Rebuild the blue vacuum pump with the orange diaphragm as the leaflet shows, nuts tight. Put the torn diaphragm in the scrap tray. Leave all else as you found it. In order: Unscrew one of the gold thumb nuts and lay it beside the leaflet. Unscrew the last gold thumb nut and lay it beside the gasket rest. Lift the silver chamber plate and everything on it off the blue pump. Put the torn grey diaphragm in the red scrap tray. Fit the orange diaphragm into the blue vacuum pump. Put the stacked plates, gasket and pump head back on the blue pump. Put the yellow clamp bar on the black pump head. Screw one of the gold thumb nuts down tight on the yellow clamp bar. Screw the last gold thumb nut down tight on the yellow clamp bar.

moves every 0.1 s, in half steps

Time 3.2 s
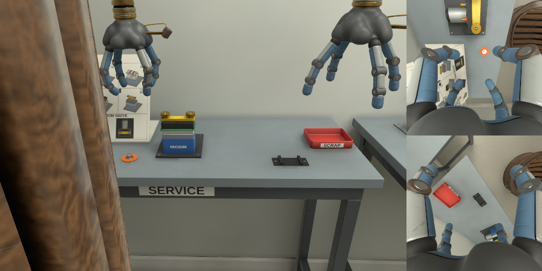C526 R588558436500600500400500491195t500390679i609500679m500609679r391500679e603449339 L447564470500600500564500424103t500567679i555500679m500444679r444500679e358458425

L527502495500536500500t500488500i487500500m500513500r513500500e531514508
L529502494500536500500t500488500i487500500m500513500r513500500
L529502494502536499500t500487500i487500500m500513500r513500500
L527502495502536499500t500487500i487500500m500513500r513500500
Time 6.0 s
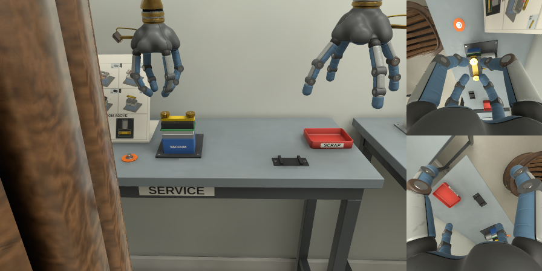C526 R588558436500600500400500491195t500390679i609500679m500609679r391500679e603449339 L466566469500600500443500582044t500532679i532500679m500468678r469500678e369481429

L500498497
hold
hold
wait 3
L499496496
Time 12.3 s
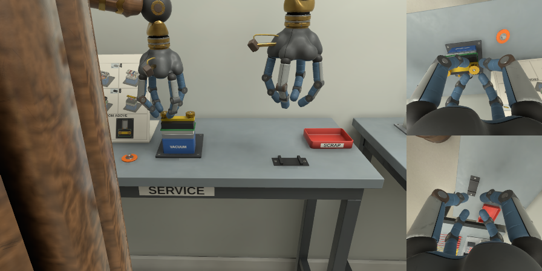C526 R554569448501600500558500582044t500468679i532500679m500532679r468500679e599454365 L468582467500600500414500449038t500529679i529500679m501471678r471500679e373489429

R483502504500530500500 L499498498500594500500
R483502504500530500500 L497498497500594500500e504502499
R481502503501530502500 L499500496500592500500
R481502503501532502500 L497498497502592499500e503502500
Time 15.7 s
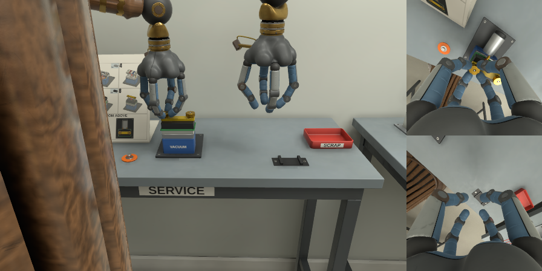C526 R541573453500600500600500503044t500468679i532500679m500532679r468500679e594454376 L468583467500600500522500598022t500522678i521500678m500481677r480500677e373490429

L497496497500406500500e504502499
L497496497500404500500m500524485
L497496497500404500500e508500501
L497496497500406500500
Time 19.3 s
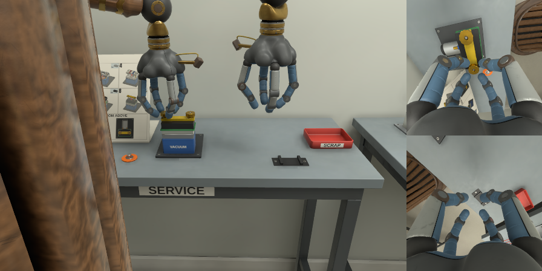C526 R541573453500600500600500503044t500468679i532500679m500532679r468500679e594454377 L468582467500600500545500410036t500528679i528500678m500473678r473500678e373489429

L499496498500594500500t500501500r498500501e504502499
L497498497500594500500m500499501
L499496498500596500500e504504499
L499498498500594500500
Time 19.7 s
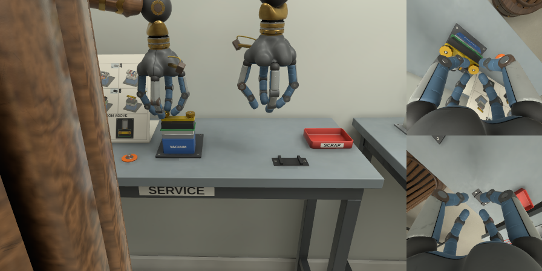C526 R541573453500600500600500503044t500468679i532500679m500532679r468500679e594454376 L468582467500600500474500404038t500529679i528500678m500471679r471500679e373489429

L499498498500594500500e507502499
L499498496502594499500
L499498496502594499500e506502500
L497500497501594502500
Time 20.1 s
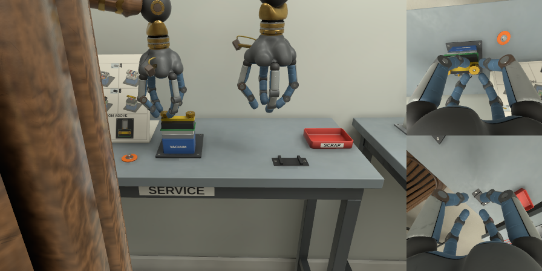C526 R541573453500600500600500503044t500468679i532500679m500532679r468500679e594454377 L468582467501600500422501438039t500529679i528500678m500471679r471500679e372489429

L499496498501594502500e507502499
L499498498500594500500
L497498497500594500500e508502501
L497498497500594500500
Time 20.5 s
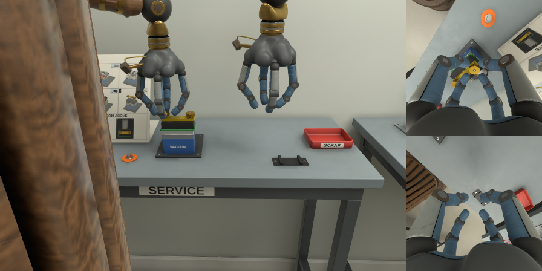C526 R541573453500600500600500503044t500468679i532500679m500532679r468500679e594454377 L468582467500600500401500514039t500529679i528500678m500471679r471500679e373489429

L499496498502594499500e506502500
L497498497500594500500
L497498497500594500500e511502501
L499500496502594499500
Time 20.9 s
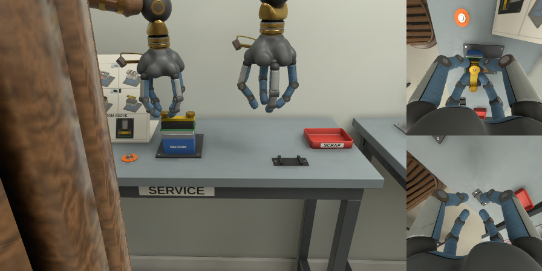C526 R541573453500600500600500503044t500468679i532500679m500532679r468500679e594454377 L468582467500600499435501576039t500529679i528500678m500471679r471500679e373489429

L499498498502594499500e506502500
L497500497501594502500
L499498498501594502500e507504499
L499500496500594500500t500497500i497500500m500505499r503500500
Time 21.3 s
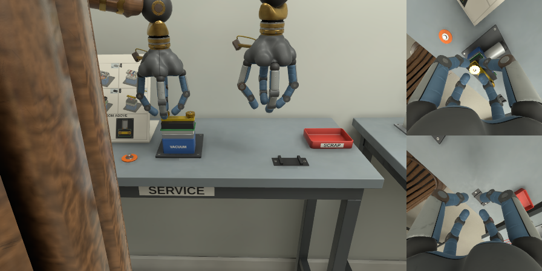C526 R541573453500600500600500503044t500468679i532500679m500532679r468500679e594454377 L468582467500600500493500600039t500529679i528500678m500471679r471500679e373489429

L497500497502594499500t500496500i496500500r504500500e503504500
Re495500510 L497500497502594499500t500496500i496500500m500505500r505500500
L499498498500594500500t500496500i496500500m500504500r505500500
L499500498500594500500t500496500i496500500m500504500r505500500e511506501
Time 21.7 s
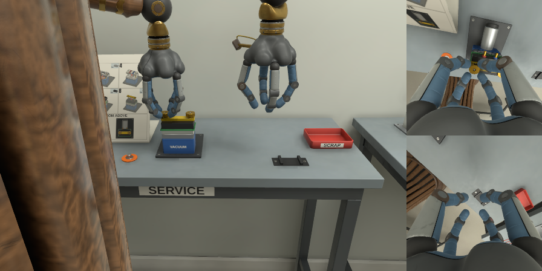C526 R541573453500600500600500503044t500468679i532500679m500532679r468500679e593453377 L468582467500600500568500573028t500524679i524500679m500476679r476500679e373489429

L497502497500568500500t500496500i496500500m500504500r505500500
L497498497500530500500t500495497i492500496m500508496r508500496
Lt500488493i482500489m500518489r518500489
Lt500482488i473500482m500527482r526499482
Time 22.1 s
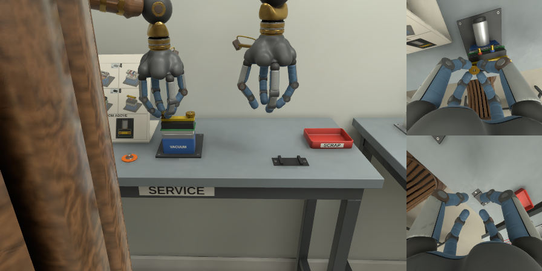C526 R541573453500600500600500503044t500468679i532500679m500532679r468500679e594453377 L468583467500600500587500549023t500522678i521500678m500480678r479501678e373490429

Li474500484m501525484
Lr525499484
Li475500485
L499492496
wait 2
L497492497502460499500
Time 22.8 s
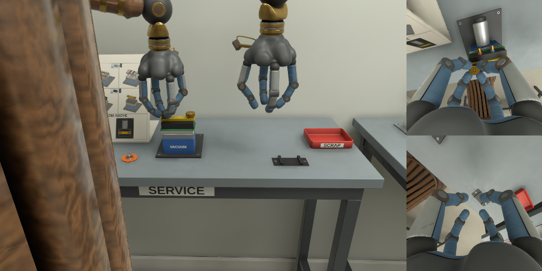C526 R541573453500600500600500503044t500468679i532500679m500532679r468500679e594453377 L468583467500600500585500553021t500521677i521500678m500480677r480500677e373490429

L497492497502420499500e506500500
L497492497500406500500e511496501
L497492497500406500500e508498501
L497492497500406500500e508502501
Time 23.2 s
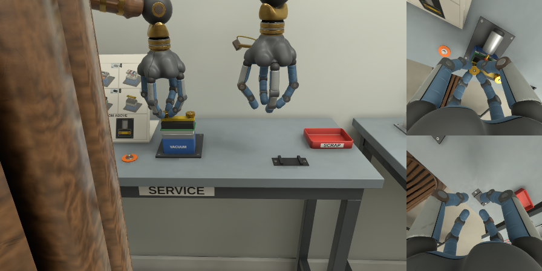C526 R541573453500600500600500503044t500468679i532500679m500532679r468500679e594453377 L468583467500600500530500595021t500521677i521501678m500480677r480500677e373489429

L497492497499406498500e506502500
L497492497500404500500e504502499
L497492497500404500500e504502499
L497492497500406500500e508500501
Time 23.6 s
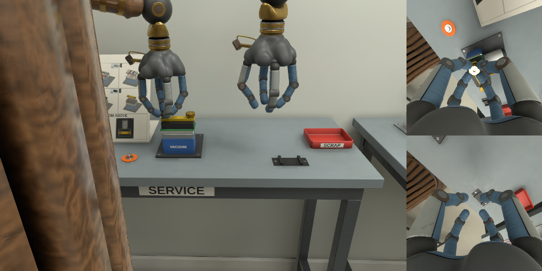C526 R541573453500600500600500503044t500468679i532500679m500532679r468500679e594453377 L468583467500600500467500595022t500521677i521501678m500480677r480500677e373489429

L497492497500406500500e508500501
L496492495500406500500e506502500
L496492495500406500500e508502501
L496492495500406500500e508502501
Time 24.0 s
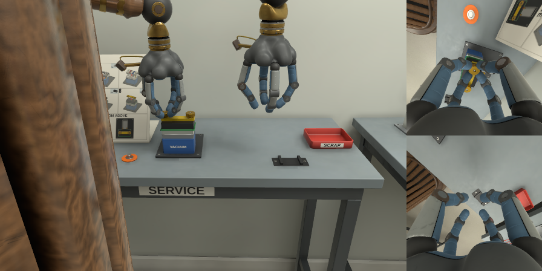C526 R541573453500600500600500503044t500468679i532500679m500532679r468500679e594453377 L468583468500600500409500542022t500521677i521500678m500480677r480500677e373489429

L496492495500406500500e508502501
L496492495500406500500t500483490i475501484m500525484r524501485e508502501
L496492495500406500500e508502501
L496492495500406500500e508502501
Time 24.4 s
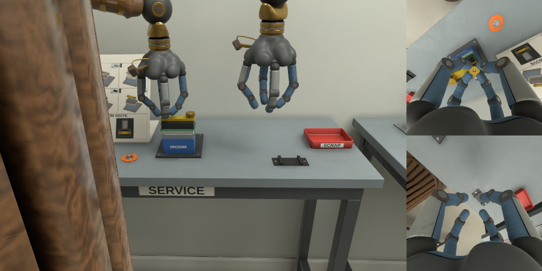C526 R541573453500600500600500503044t500468679i532500679m500532679r468500679e594453377 L468583468500600500404500471021t500521677i521500677m500480677r480500677e373489429

L496492495500406500500e508502501
L496492495500406500500e508502501
L496492495500406500500e508502501
L498492494500406500500e508502501
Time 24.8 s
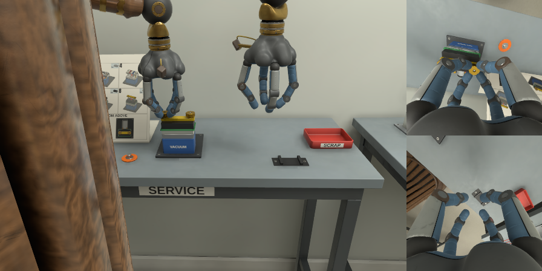C526 R541573453500600500600500503044t500468679i532500679m500532679r468500679e594453377 L468583468500600500447500415021t500521677i521500677m500480677r480500677e373489429

L498492494500406500500e508502501
L498492494499406498500e506502500
L498492494499406498500e506504500
L498492494500404500500e508502501
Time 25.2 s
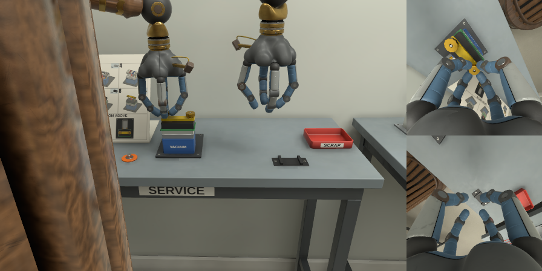C526 R541573453500600500600500503044t500468679i532500679m500532679r468500679e594453377 L468583468500600500517500401021t500521677i521500678m500480677r480500677e373489429

L498492494500404500500e508502501
L498492494500406500500e508500501
L498492494500406500500e508500501
L499492496500406500500e504504499
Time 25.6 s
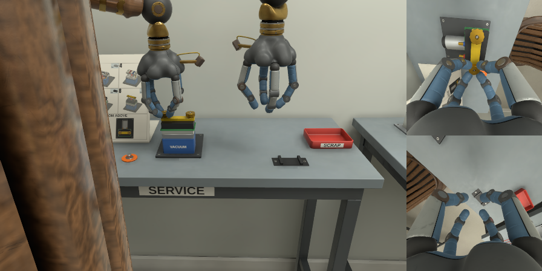C526 R541573453500600500600500503044t500468679i532500679m500532679r468500679e594453377 L468583468500600500578500438021t500521677i521501678m500480677r480500677e373489429

L499492496500406500500t500488493i482500489m500518489r517500490e504504499
L499492496500406500500t500496498i494500497m500505497r505500497e504502499
L499492496500410500500t500501500i501500500m500499500r499500500e504498499
L499492496500438500500t500501500i501500500m500499500r499500500e504496499
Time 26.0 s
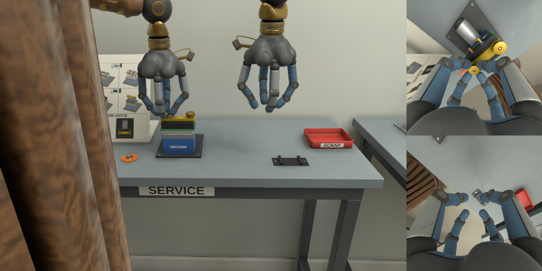C526 R541573453500600500600500503044t500468679i532500679m500532679r468500679e594453377 L468583467500600500600500501025t500523678i523501678m501478678r478500678e373489429

L497494497500478500500t500502500i501500500m500499500r499500500
L497498497500528500500i501500499m500499499r498500499
L497498497500572500500t500503500i503500499m500497499r496500500
L499498498502592499500e506502500
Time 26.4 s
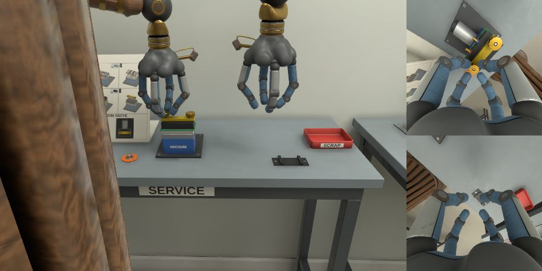C526 R541573453500600500600500503044t500468679i532500679m500532679r468500679e594453377 L468582467500600500598500480029t500525678i525501678m501477677r477500677e373489429

L499498498502594499500m500496501r497500501
L497496497500594500500t500502500i502499501m499496501r497500501e508502501
L497496497500594500500t500502501i502499501r497500501
L499496498500594500500t500502501m500498501e504504499
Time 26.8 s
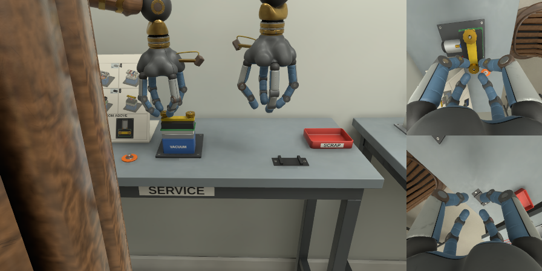C526 R541573453500600500600500503044t500468679i532500679m500532679r468500679e594453377 L468582467500600500560500420036t500527678i527500678m500472678r473500678e373489429

L497496497500594500500i502500501
L497496497500594500500t500501500r499500500e508502501
L497498497500594500500m500499500r499500500
L499498498500594500500e511504501
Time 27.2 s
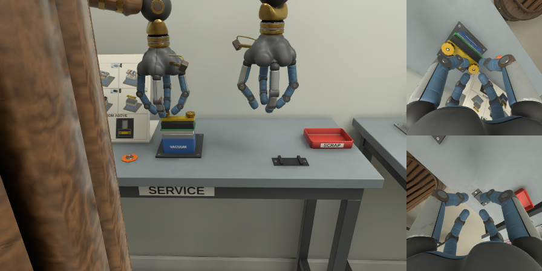C526 R541573453500600500600500503044t500468679i532500679m500532679r468500679e594453377 L468582467500600500483500402038t500529679i529500679m500471679r471500679e372489429

L499498498500594500500
L499496498502594499500e506504500
L497498497502594499500
L497498497501594502500e511502501
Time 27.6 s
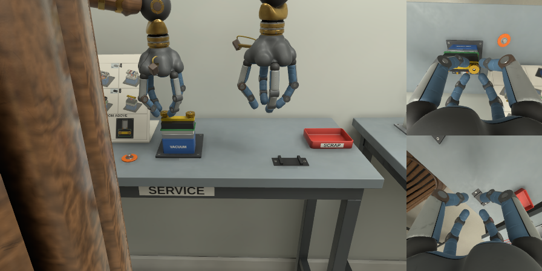C526 R541573453500600500600500503044t500468679i532500679m500532679r468500679e594453377 L468582467501600500422501438039t500529679i529500679m500471679r471500679e372489429

L497498497501594502500
L500498497500594500500e507502499
L497498497500594500500
L497498497500594500500e508500501
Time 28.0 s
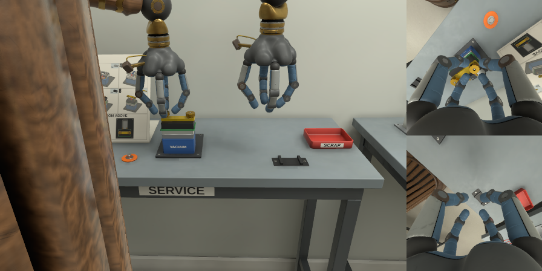C526 R541573453500600500600500503044t500468679i532500679m500532679r468500679e594453377 L468581467500600500400500505039t500529679i529500679m500471679r471500679e373489429

L497500497500594500500
L499496498502594499500e506504500
L499496498502594499500
L499498496501594502500e507502499
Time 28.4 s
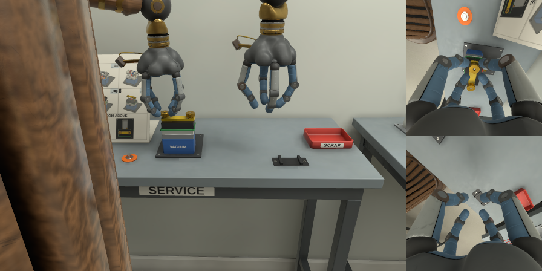C526 R541573453500600500600500503044t500468679i532500679m500532679r468500679e594453377 L468581467501600500429501570039t500529679i529500679m500471679r471500679e372489429

L499500496501594502500
L499498498500594500500e504502499
L496500498500594500500
L497500497502594499500e506502500
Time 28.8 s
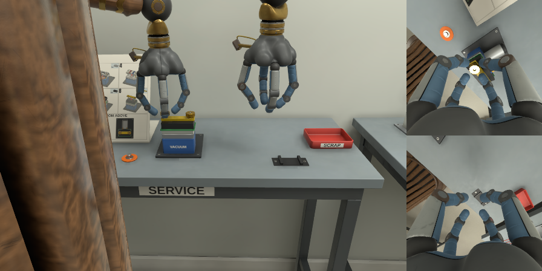C526 R541573453500600500600500503044t500468679i532500679m500532679r468500679e594453377 L468582467500600500493500600039t500529679i529500679m500471679r471500679e373489429

L499500496502594499500t500497500i496500500m500504500r503500500
L497498497500594500500t500496500i495500500m500509500r505500500e508502501
L497500497500594500500t500496500i494500500m500505500
L499498498502594499500t500496500i494500500m500505500r505500500e506506500
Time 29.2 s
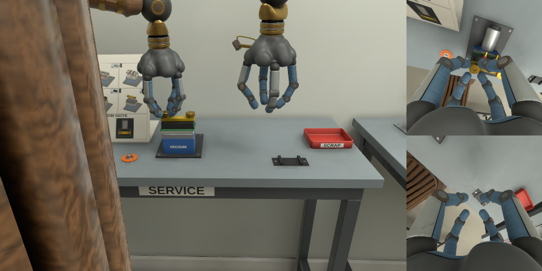C526 R541573453500600500600500503044t500468679i532500679m500532679r468500679e594453377 L468582467500600500561500579029t500525679i524500679m500477679r475500679e373489429

L499500498502594499500t500496500i495500500m500504500r505500500
L497500497500570500500t500496500i499500499
L497500497500530500500t500496498i492500496m500507496r506500497e508500501
Lt500489493i481501489m500517490r516500490
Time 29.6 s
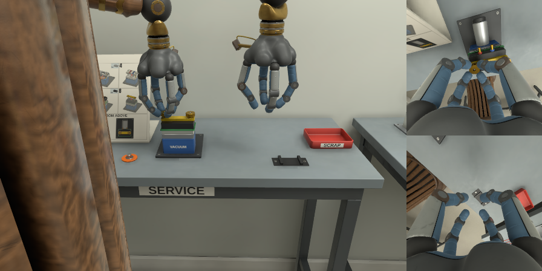C526 R541573453500600500600500503044t500468679i532500679m500532679r468500679e594453377 L468582467500600500587500549023t500522679i522500679m500480679r479500679e373489429

Lt500485491i475501486m500522486r522500486
Lt500488493i480501489m500518490r518500490
Lm501517490r517500490
hold
L500500497
hold
Lt500488493i479501488m501519489r518500489
Lt500486492i476501486m501521487r521500487
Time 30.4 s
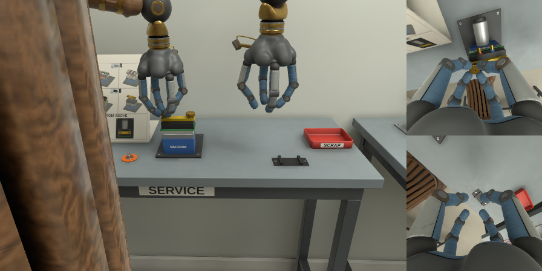C526 R541573453500600500600500503044t500468679i532500679m500532679r468500679e594453377 L468582467500600500587500549021t500521677i521500678m500480678r480500677e373489429

Lt500484491i474501484m501524485r524500486
L497500497500492500500t500483490i473501483m501525484r525500485
L497500497500456500500
L497500497500422500500r524500485e508506501
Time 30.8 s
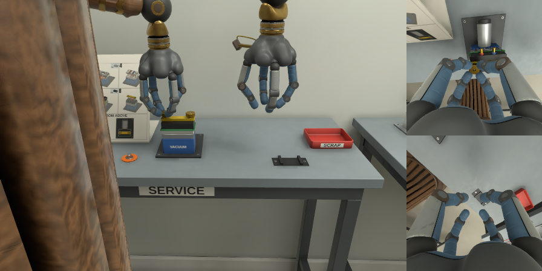C526 R541573453500600500600500503044t500468679i532500679m500532679r468500679e594453377 L468582467500600500574500567021t500521677i521500678m501481677r480499677e373490429

L497500497500408500500
L497500497500404500500e508504501
L497500497500404500500
L497500497500406500500e508504501
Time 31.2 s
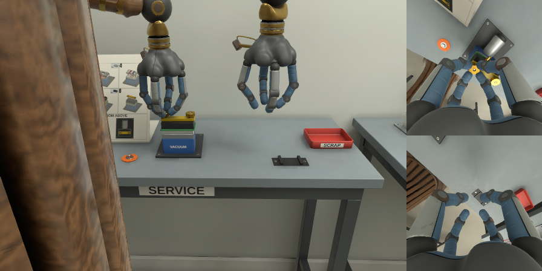C526 R541573453500600500600500503044t500468679i532500679m500532679r468500679e594453377 L468582467500600500511500599021t500521677i521501678m501481677r480499677e373490429

L497500497500406500500
L497500497500404500500e511504501
L496500498500404500500
L496500498500406500500e504504499
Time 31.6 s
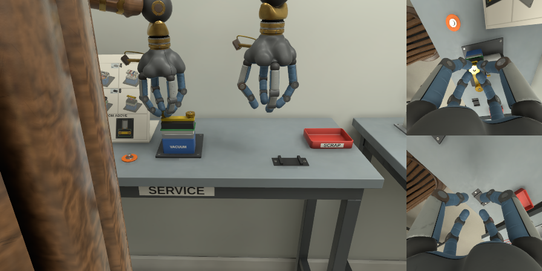C526 R541573453500600500600500503044t500468679i532500679m500532679r468500679e594453377 L468582467500600501450500586021t500521677i521501678m501481677r480499677e373490429

L496500498499406498500i472499483m499524485r524502485e506502500
L496500498499406498500
L496500495500406500500e508506501
L496500495498404501500
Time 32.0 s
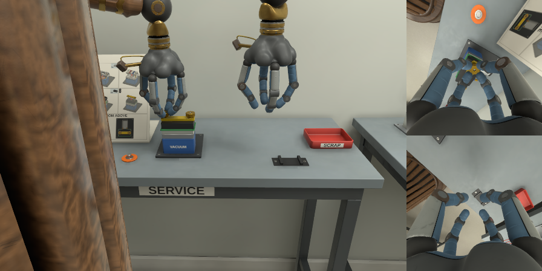C526 R541573453500600500600500503044t500468679i532500679m500532679r468500679e594453377 L468582468500600501403500523021t500521677i520500678m500481677r480500677e373490429

L497500497498404501500e510504499
L496500495500406500500
L496500495500406500500e506504500
L496500495499406498500
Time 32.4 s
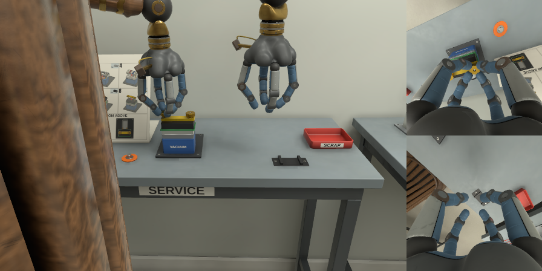C526 R541573453500600500600500503044t500468679i532500679m500532679r468500679e594453377 L468582468500600500412500452021t500521677i520500678m500481677r480500677e373490429

L496500495500406500500e508502501
L496500495500406500500
L496500495500406500500e508502501
L496500495499406498500
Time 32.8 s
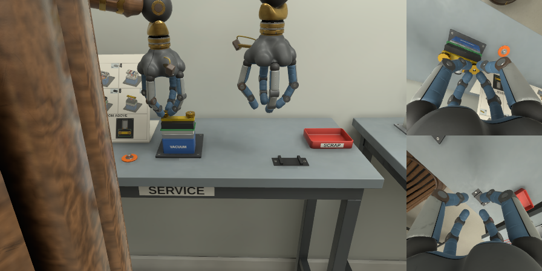C526 R541573453500600500600500503044t500468679i532500679m500532679r468500679e594453377 L468582468500600501466501406021t500521677i520499678m500480677r480500677e373489429

L496500495499406498500e506504500
L496500495499406498500
L498500494500406500500e511504501
L498500494500406500500
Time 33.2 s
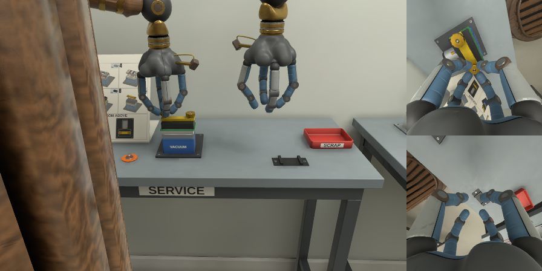C526 R541573453500600500600500503044t500468679i532500679m500532679r468500679e594453377 L468582468500600500536500407021t500521677i520500678m500481677r480500677e373489429

L498500494500406500500e508504501
L498500494499404498500
L499500496499404498500e508504501
L499500496500406500500t500489494i481500490m500517491r516501491
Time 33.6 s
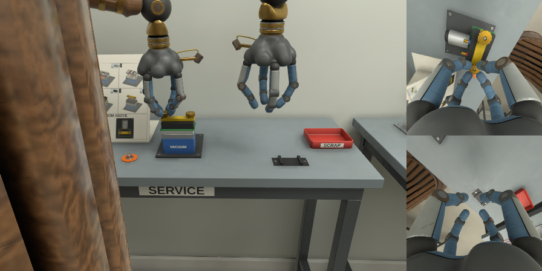C526 R541573453500600500600500503044t500468679i532500679m500532679r468500679e594453377 L468582468501600500585500447021t500521677i520500678m500481677r480500677e372489429

L499500496500406500500t500497499i495500498m500504498r504500498e511504501
L499500496500410500500t500501500i501500500m500499500r499500500
L497500497500442500500t500501500m500499500r499500500
L497500497500484500500t500502499i501500499m500499499r498501499
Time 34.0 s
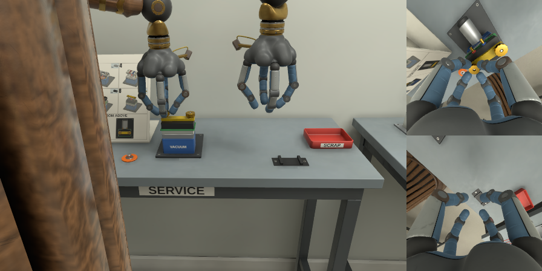C526 R541573453500600500600500503044t500468679i532500679m500532679r468500679e594453377 L468582467500600500600500506025t500523678i523500679m501478678r478499678e373490429

L497500497500534500500t500502499i502500499m499498499e508500501
L497498497500574500500t500505500i506500500m499494500r495501500
L499496498500592500500t500505501i507500500m499493501r494500501e504500499
L499496498500596500500i505500500m500495501
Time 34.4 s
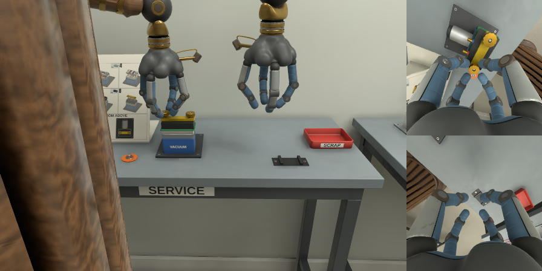C526 R541573453500600500600500503044t500468679i532500679m500532679r468500679e594453377 L468582468500600500588500453036t500528678i529500678m500472678r473500678e373489429

L497496497500596500500t500501501i502500500r497500501e508502501
L497496497500594500500t500501501
L499494498502594499500r499500501e506502500
L497496497500594500500
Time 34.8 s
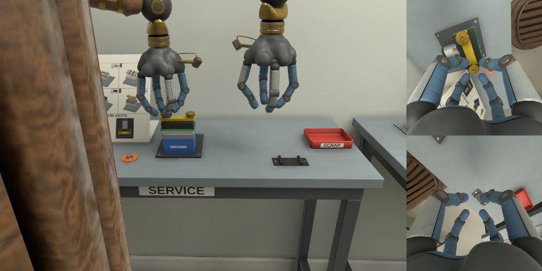C526 R541573453500600500600500503044t500468679i532500679m500532679r468500679e594453377 L468581467500600500534500406038t500529679i530500678m500471678r471500679e373489429

L497498497500594500500e508502501
L499500498500594500500
L499498498500594500500e504502499
L497498497500594500500
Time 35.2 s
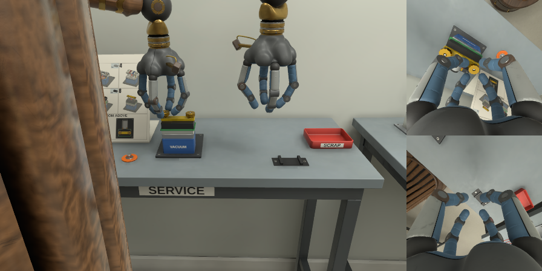C526 R541573453500600500600500503044t500468679i532500679m500532679r468500679e594453377 L468582468500600500463500407038t500529679i530500678m500471678r471500679e373489429

L497498497500594500500e508500501
L499498496500594500500
L499496498500594500500e504504499
L499498498500594500500
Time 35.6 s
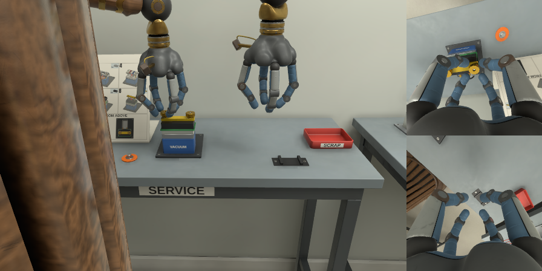C526 R541573453500600500600500503044t500468679i532500679m500532679r468500679e594453377 L468582467500600500415500447038t500529679i530500678m500471678r471500679e373489429

L499498498500594500500e507502499
L499500496502594499500
L497498497502594499500e506502500
L497500497501594502500
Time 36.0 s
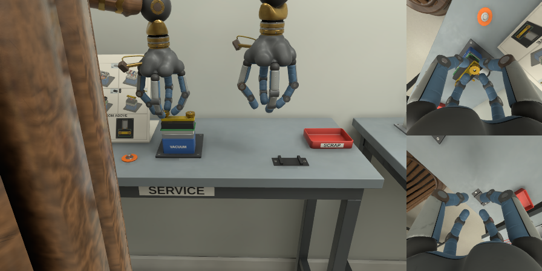C526 R541573453500600500600500503044t500468679i532500679m500532679r468500679e594453377 L468582467501600500403501525039t500529679i530500678m500471678r471500679e372489429

L499496498501594502500e511502501
L497498497500594500500
L497498497500594500500e508502501
L497498497502594499500
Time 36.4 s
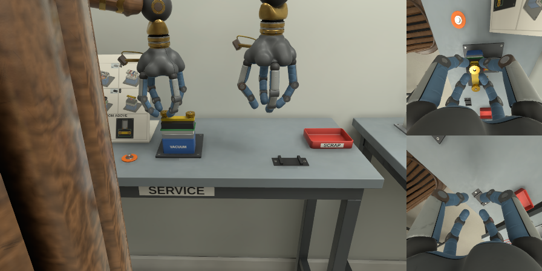C526 R541573453500600500600500503044t500468679i532500679m500532679r468500679e594453377 L468582467500600500444500583039t500529679i530500678m500471678r471500679e373489429

L497498497502594499500e506502500
L497500497500594500500
L499500498500594500500e511502501
L499500498500594500500t500496500i497500500m500503500r505500500
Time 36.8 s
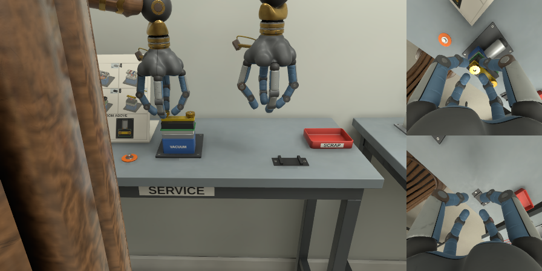C526 R541573453500600500600500503044t500468679i532500679m500532679r468500679e594453377 L468582468500600500513500599038t500529679i530500678m500471678r471500679e373489429

L499498498502594499500t500495500i491500500m500509500e506504500
L499500496502594499500t500495500i491500500m500504500r505500500
L497500497502594499500t500495500i495500500m500505500r506500500e506504500
L497500497500592500500t500497500i499500500m500501500r503500500
